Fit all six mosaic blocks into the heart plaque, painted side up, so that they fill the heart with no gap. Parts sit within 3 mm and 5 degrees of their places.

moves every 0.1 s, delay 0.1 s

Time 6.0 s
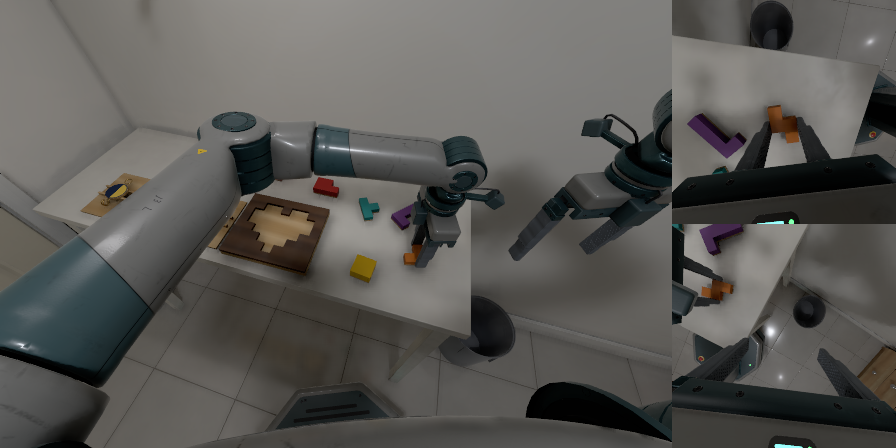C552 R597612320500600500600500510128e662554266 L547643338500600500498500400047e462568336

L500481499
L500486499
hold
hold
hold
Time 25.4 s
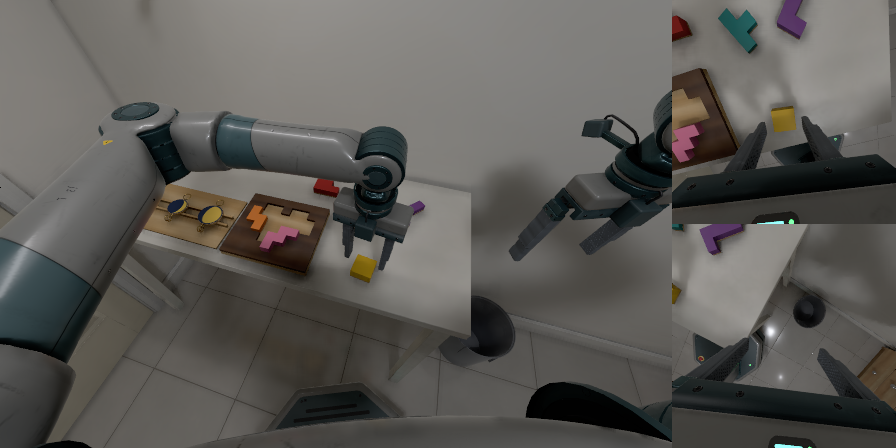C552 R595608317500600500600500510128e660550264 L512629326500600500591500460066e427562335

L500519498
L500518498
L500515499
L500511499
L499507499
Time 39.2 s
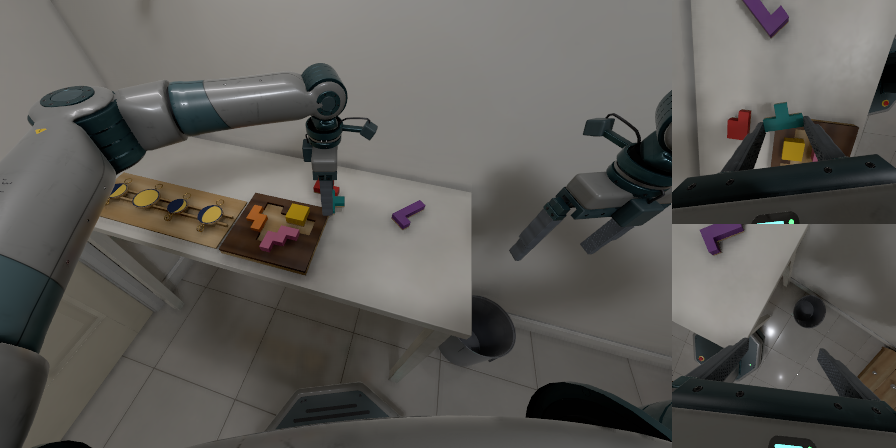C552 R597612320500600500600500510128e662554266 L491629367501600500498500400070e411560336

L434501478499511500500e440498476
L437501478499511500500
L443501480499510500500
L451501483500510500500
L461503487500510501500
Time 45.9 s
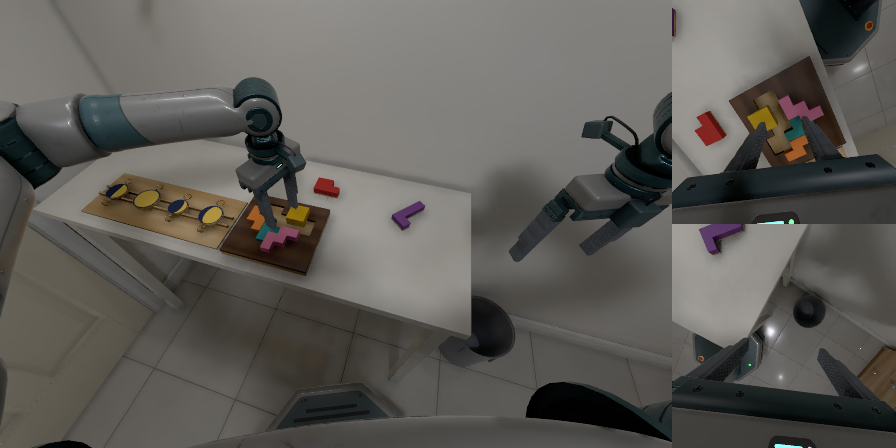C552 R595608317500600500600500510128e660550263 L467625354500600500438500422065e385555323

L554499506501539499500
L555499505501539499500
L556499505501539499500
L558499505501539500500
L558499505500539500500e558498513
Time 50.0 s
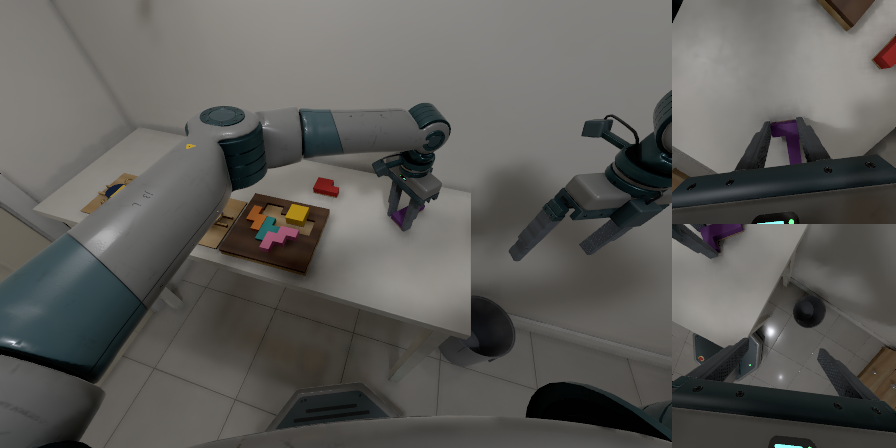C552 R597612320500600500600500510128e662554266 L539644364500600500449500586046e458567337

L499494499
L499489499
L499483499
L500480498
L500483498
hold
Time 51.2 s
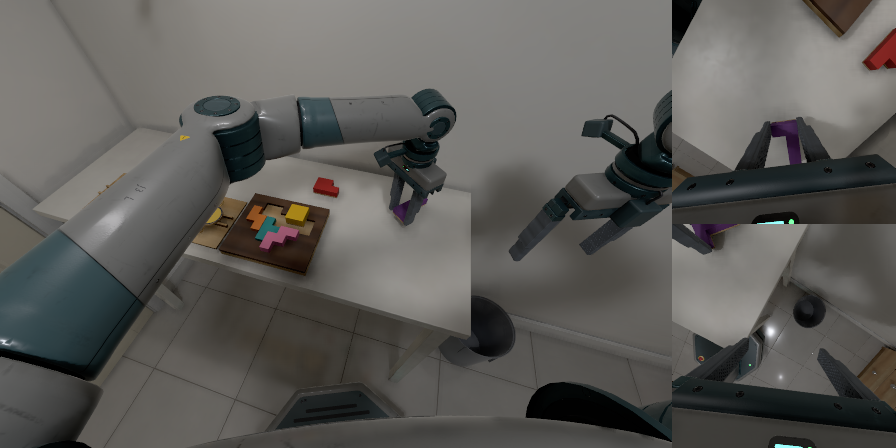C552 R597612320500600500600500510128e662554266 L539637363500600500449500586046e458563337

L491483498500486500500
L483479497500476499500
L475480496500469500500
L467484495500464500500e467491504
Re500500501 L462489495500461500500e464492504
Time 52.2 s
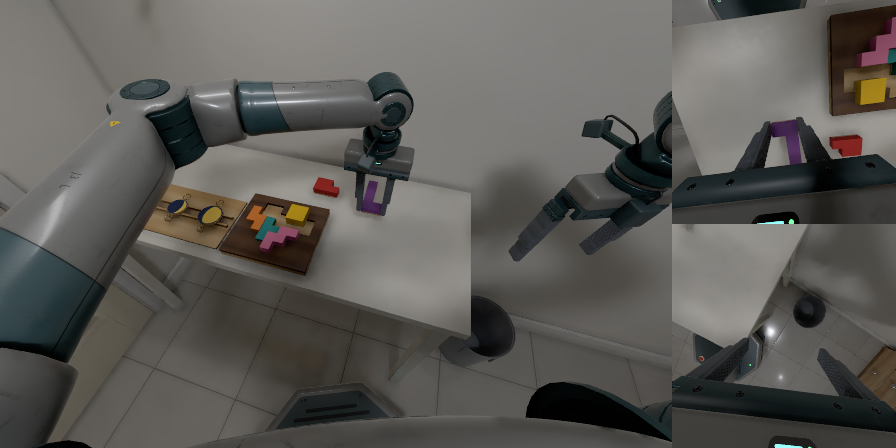C552 R597612320500600500600500510128e662554266 L518629361501600501402500521046e437559340

L457500493500460500500
L457499493500460500500e460500495
L457499493499460500500e461498494
L457499493499460500500e462498493
L459499494499460500500
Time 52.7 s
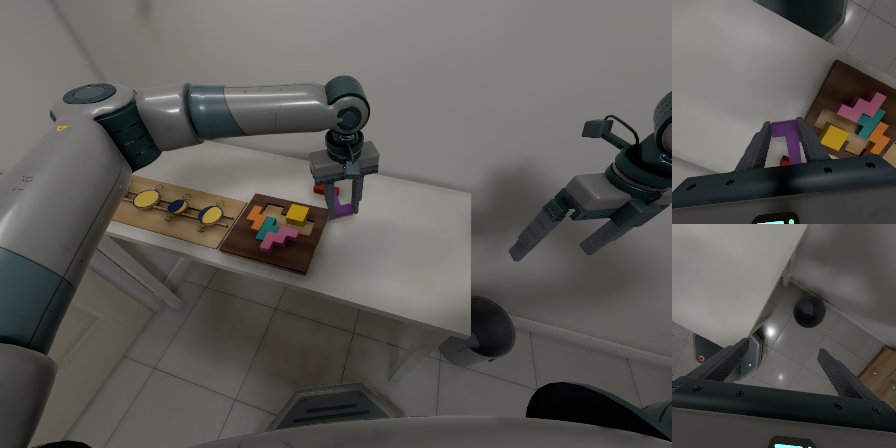C552 R597612320500600500600500510128e662554266 L501630359501600500406501467046e419560338

L463500495500460501500
L467500495500461501500
L471501495500461501500
L474501495499461500500
L479503496499461500500
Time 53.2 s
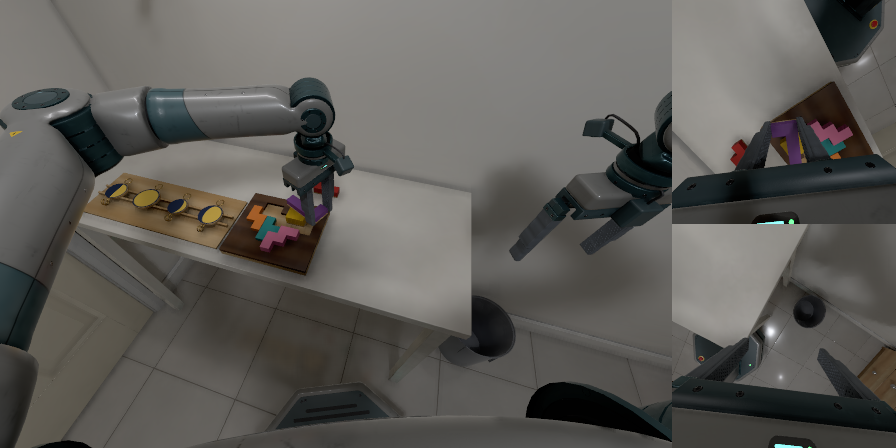C552 R595608317500600500600500510128e660550263 L485625354500600501437500422046e404555331

L484504497500464500500
L490505498500474500500
L494504499
L497504499
L498503499
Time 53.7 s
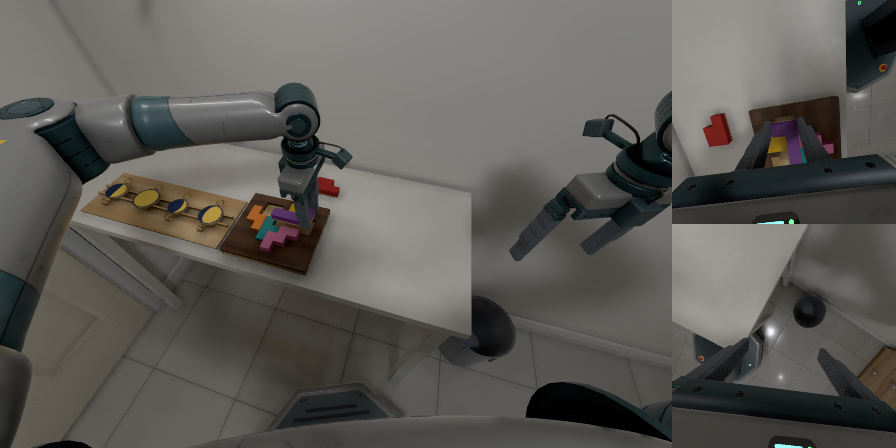C552 R595608317500600500600500510128e660550263 L480627353500600500471500404046e399557329

L499503499
L499503499
hold
hold
hold
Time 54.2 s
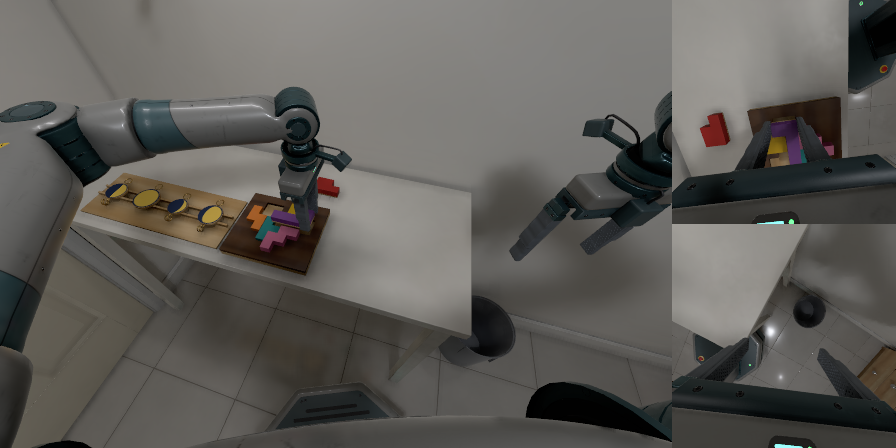C552 R595608317500600500600500510128e660550263 L480629353500600500472500404046e398558329

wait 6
L500499499
hold
L500500499
L500502499
L500503499
L499504499
L499504499
L499504499
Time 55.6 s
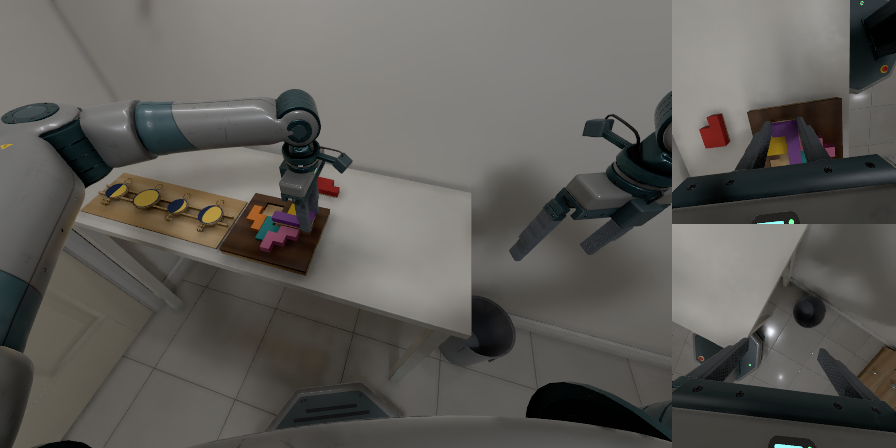C552 R595608317500600500600500510128e660550263 L480630353500600500472500404046e399559329

L499503500
L498503500
L498503499
L498504498
L499504498
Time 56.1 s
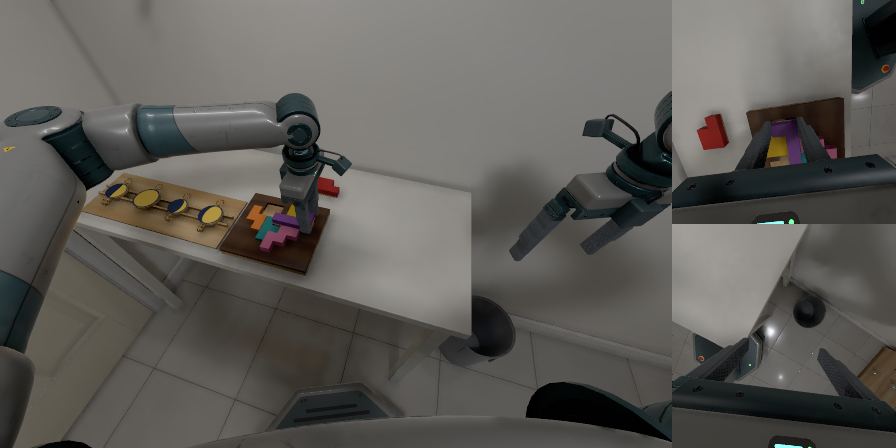C552 R595608317500600500600500510128e660550263 L480631353500600500472500404046e398560329

L499504498
L499504499
L499504499
L499503499
L499502499
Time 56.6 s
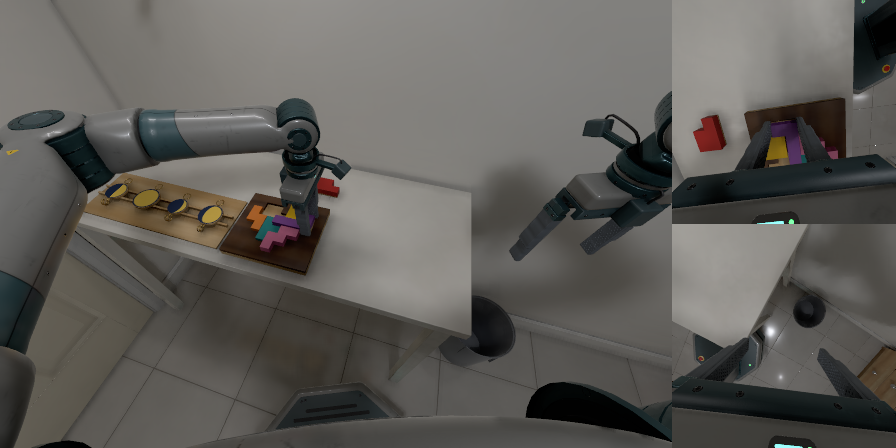C552 R595608317500600500600500510128e660550263 L480633353500600500472500404046e398561329

L499501499
L499501499
hold
hold
hold
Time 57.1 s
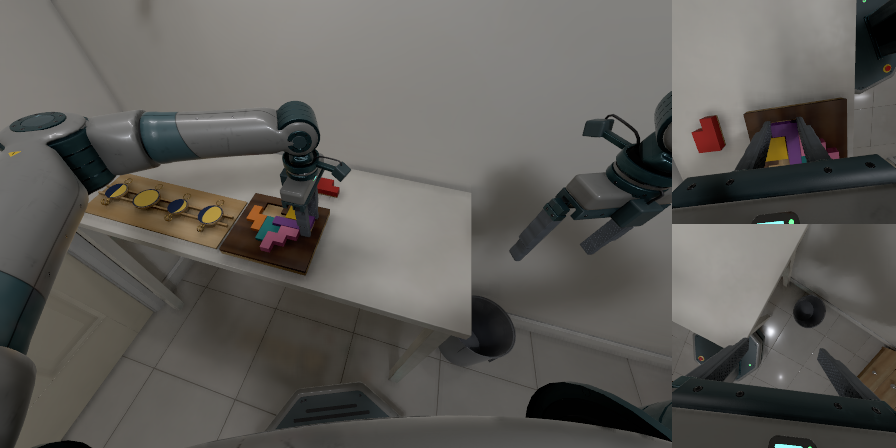C552 R595608317500600500600500510128e660550263 L480634353500600500472500404046e398562329

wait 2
L499500499
L500501498
L500502498
L500503498
L499503498
L499503498500500500514
L499502498500500500511
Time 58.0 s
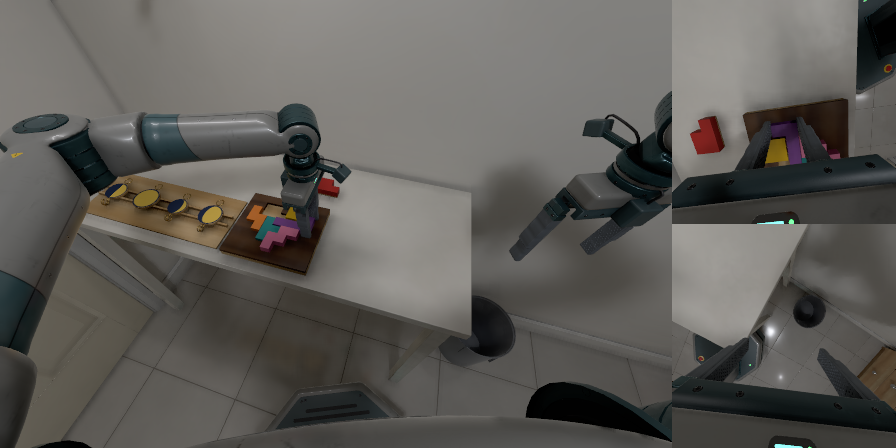C552 R597612320500600500600500510128e662554266 L482640356500600500471500404047e401567332

hold
hold
L499498500
L499492499
L499484499e500489501
L499476499e501482502
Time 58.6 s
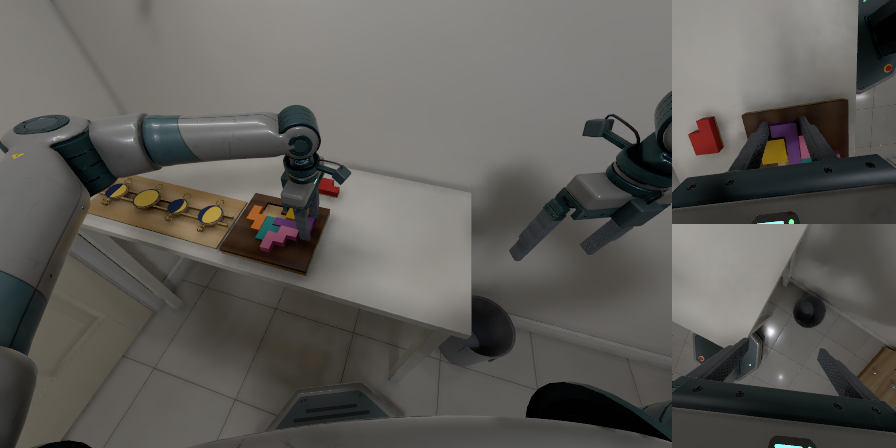C552 R595608317500600500600500510128e660550263 L480636353500600500472500404057e398563329

L500471501500498500500e501482502
L502474509500492500500e505485503
L504479519500484500508e512490505
L507486531500474500500e516492506
L508491539500466500500
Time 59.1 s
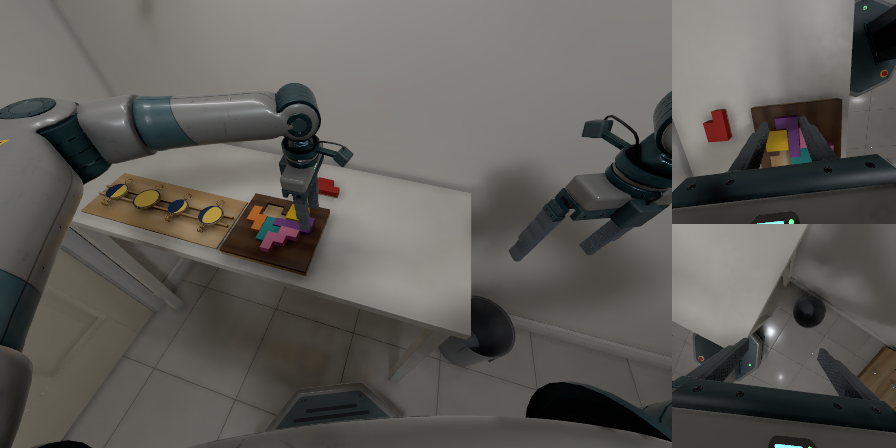C552 R595608317500600500600500510128e660550263 L481627356500600500479500402057e399557330

L509495545500461500500
L508496549500458500500
L508497550501458500500
L508498549501457500500
L508499548501458500500
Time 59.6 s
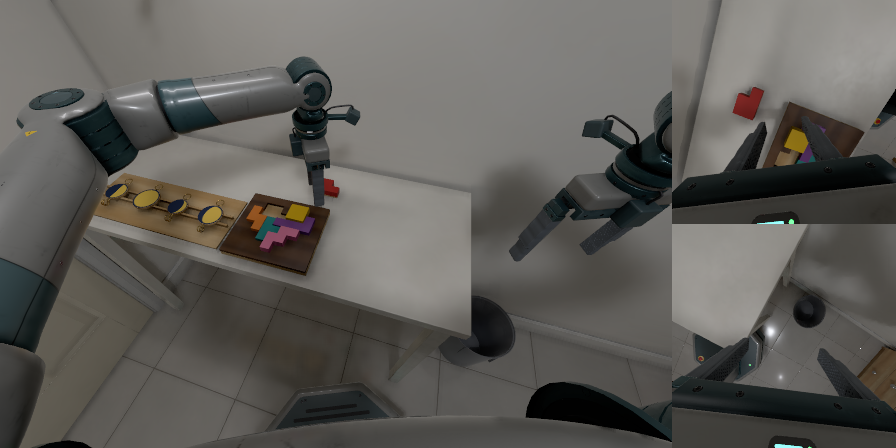C552 R597612320500600500600500510128e662554266 L486629376500600499529499404065e412560336

L508501547501458500500
L508504543501458500500e539502506
L507508538502457500500e537503505
L505512529502457500500e531504504
L503514521502460500500
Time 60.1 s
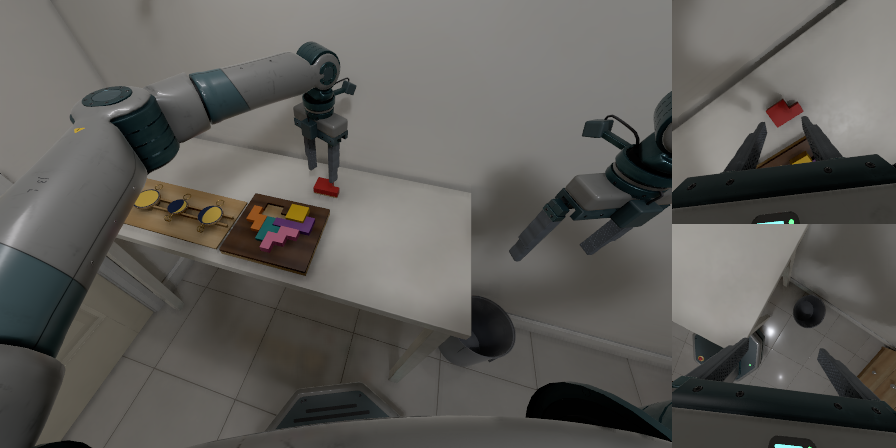C552 R597612320500600500600500510128e662554266 L490630395500600499577499437065e426561339

L501512512501471500500
hold
L500502502501493500500
hold
hold
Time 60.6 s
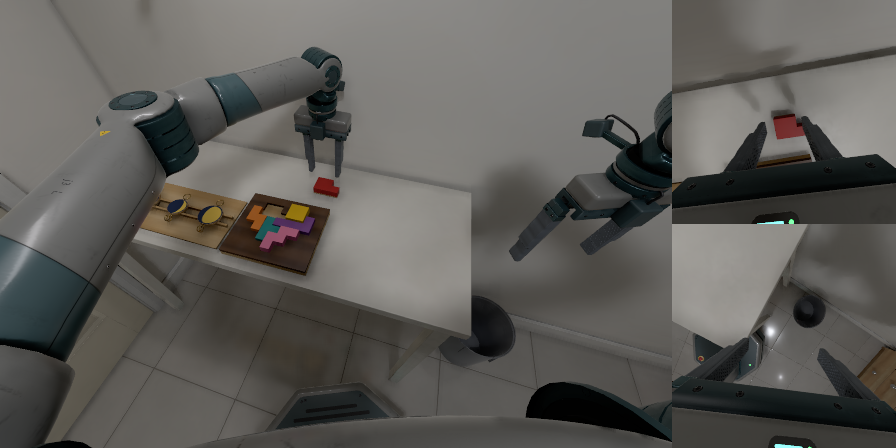C552 R597612320500600500600500510128e662554266 L491634400500600500595500469065e431563339

hold
hold
L499505498
L500511497
L500517497
L500519498500499500500
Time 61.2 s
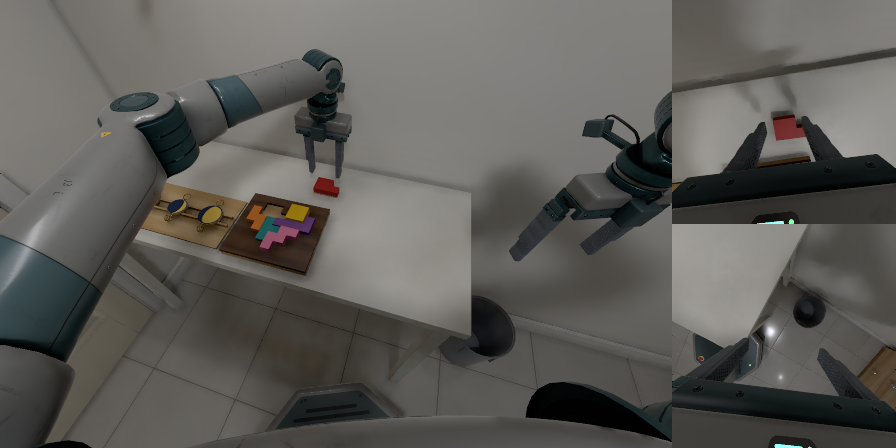C552 R597612320500600500600500510128e662554266 L491635400500600500595500470065e431563339

L499518498
L499516498
L499511498
L499507498
hold
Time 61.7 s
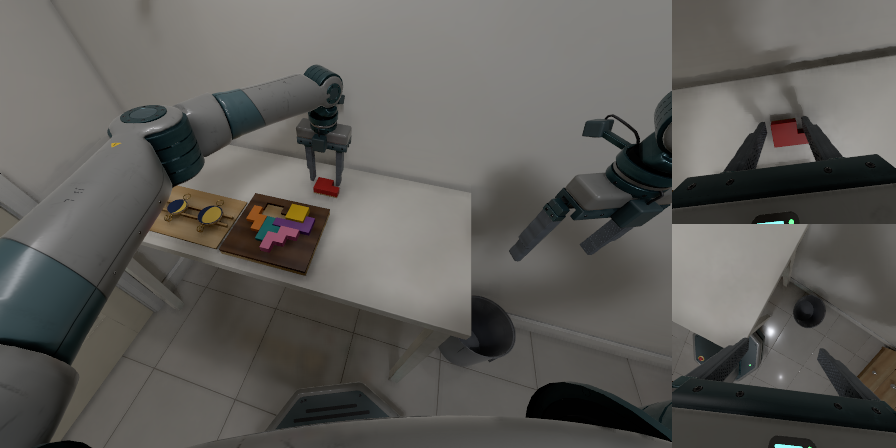C552 R597612320500600500600500510128e662554266 L491642400500600500596500471065e432568339

hold
hold
L499499499500500500470
hold
hold
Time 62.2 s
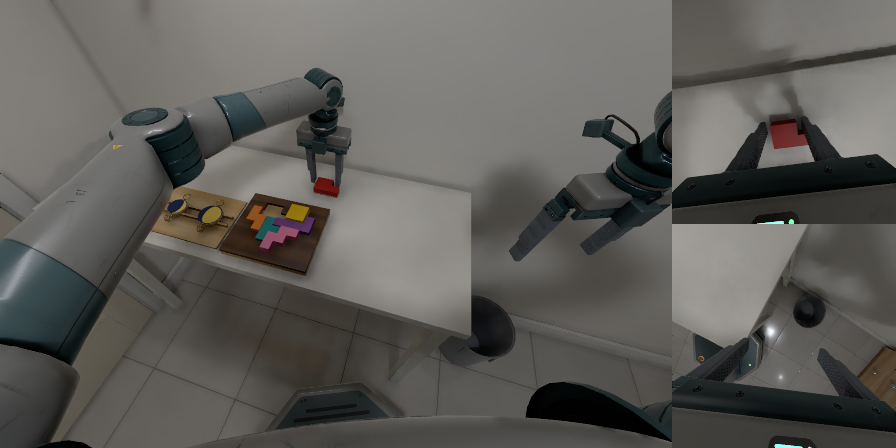C552 R597612320500600500600500510128e662554266 L491644400500600500596500471048e432568339

L500499499
L500497499
L499493499
L499486499
L499479499
L500479499
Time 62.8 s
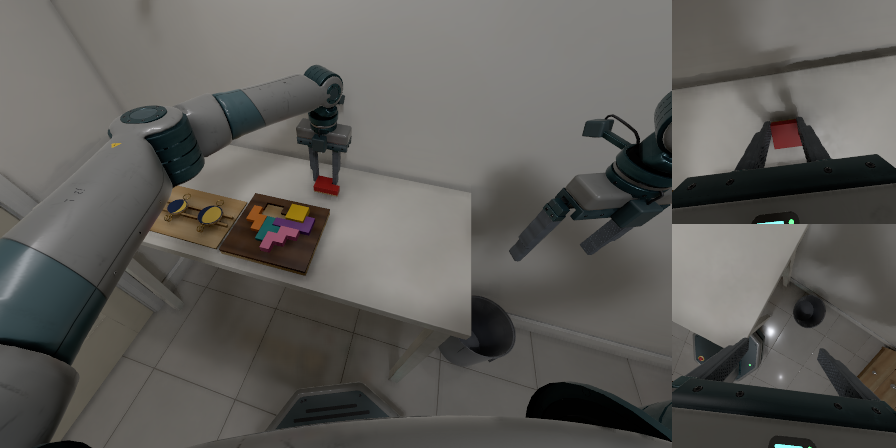C552 R597612320500600500600500510128e662554266 L491641400500600500596500471047e432568339

L500485499
hold
hold
hold
hold
L495489495
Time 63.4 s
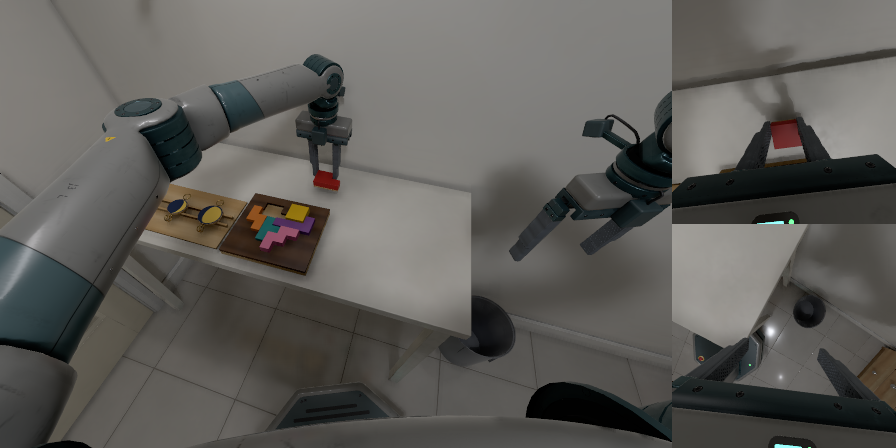C552 R597612320500600500600500510128e662554266 L491637400500600500596500471047e432565339

L490480490
L478476482e467487497
L466479474e454488495
L455485467e441490490
L449490463e437496486
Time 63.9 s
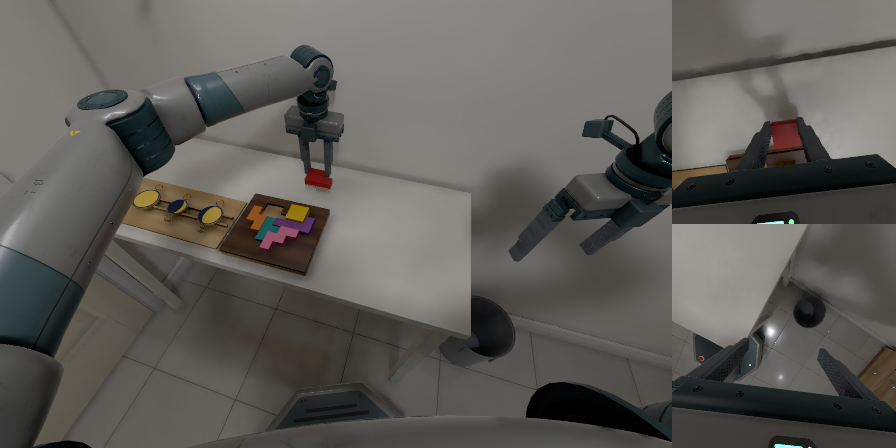C552 R597612320500600500600500510128e662554266 L484631395500600501596500471047e422562338

L447494460e436499482
L448497459
L453500462499499500500
L460502468
L468504475
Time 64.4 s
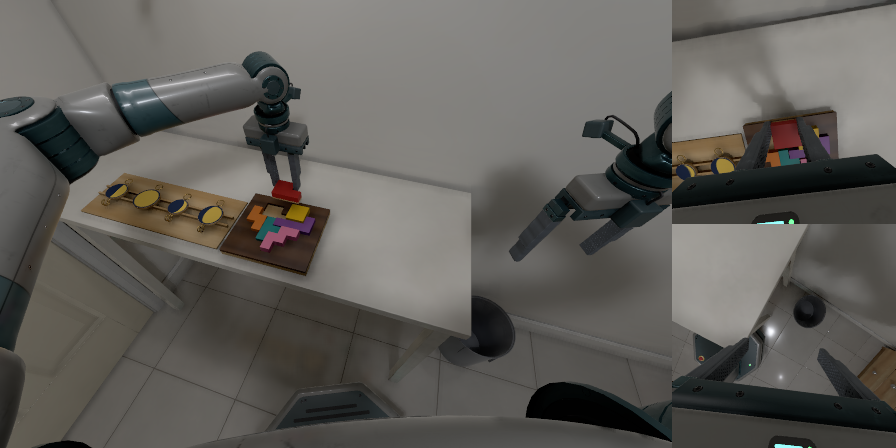C552 R595608317500600500600500510128e660550263 L463625377500600501596500471047e395556328

L476506481
L485506488
L492505493
L496504497
L498503498
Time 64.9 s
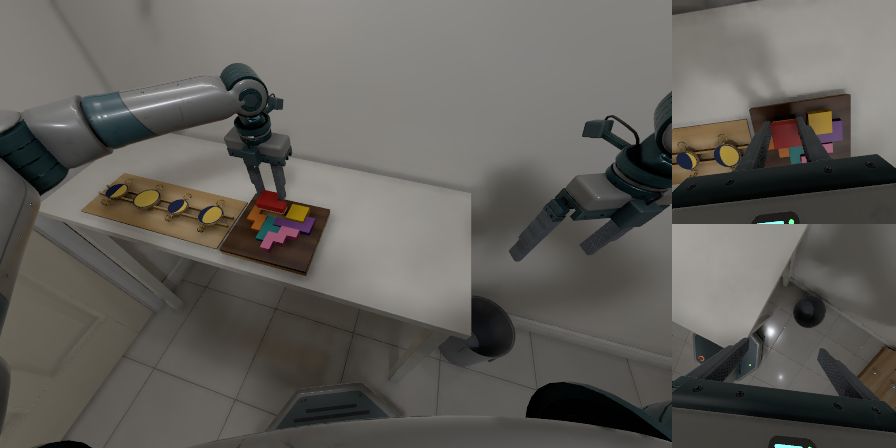C552 R595608317500600500600500510128e660550263 L456627371500600500596500472047e385558323

L499503499
L499503499
hold
hold
hold
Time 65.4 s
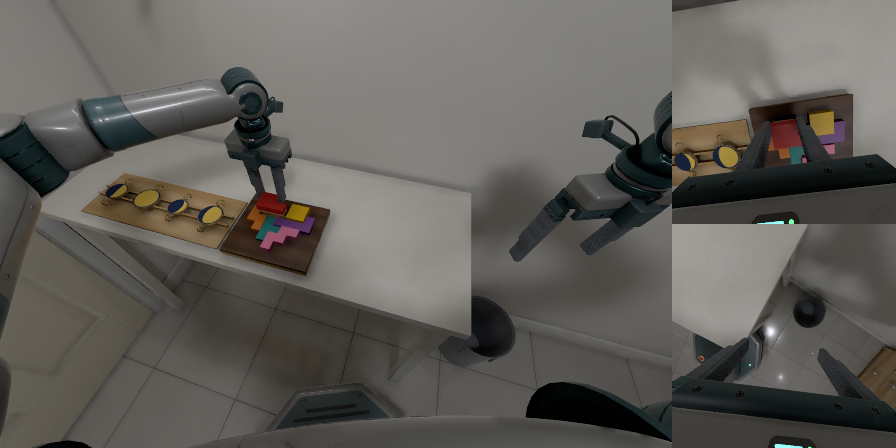C552 R595608317500600500600500510128e660550263 L455628371500600500596500472047e385559323

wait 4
L500499499
hold
hold
L500499500
L501500500
L501501500
L500502499
L499503499
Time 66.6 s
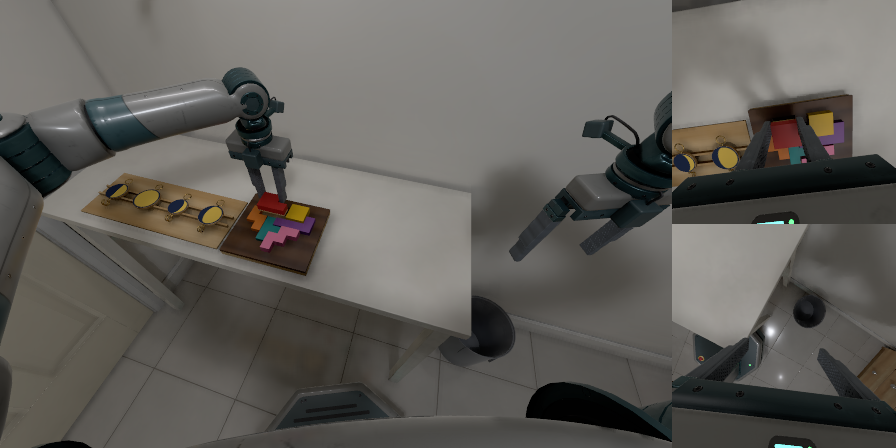C552 R595608317500600500600500510128e660550263 L456629371500600500596500472047e385559323

L499503499
L500504499
L500504499
L501504499
L500503500
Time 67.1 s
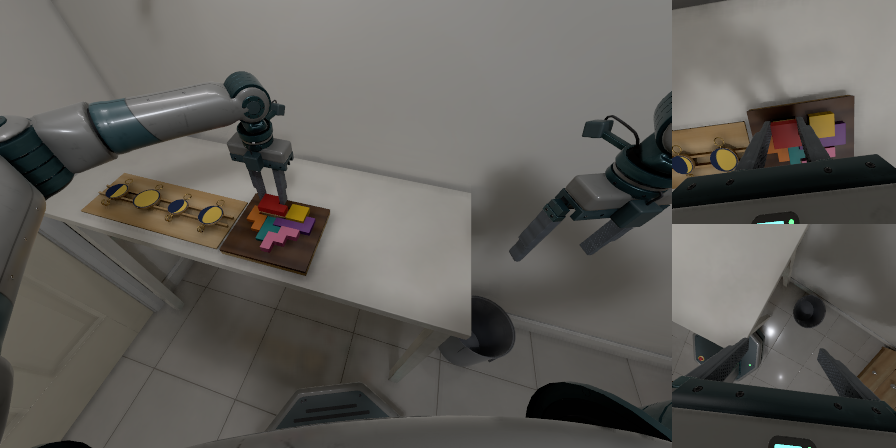C552 R595608317500600500600500510128e660550263 L456630371500600500596500472047e386560323

L499503499
L499504499
L498504499
L499504499
L499503499
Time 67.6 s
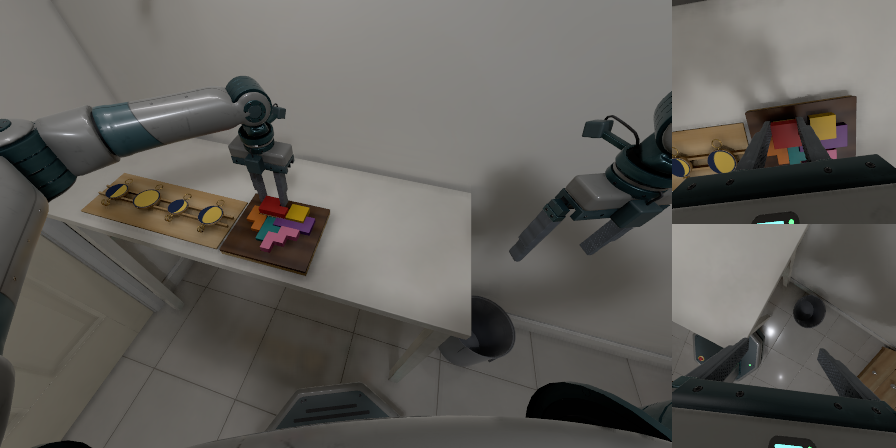C552 R595608317500600500600500510128e660550263 L456632371500600500596500472047e386561323

L499504499
L499503499
L499503499
L499502499
L500502499
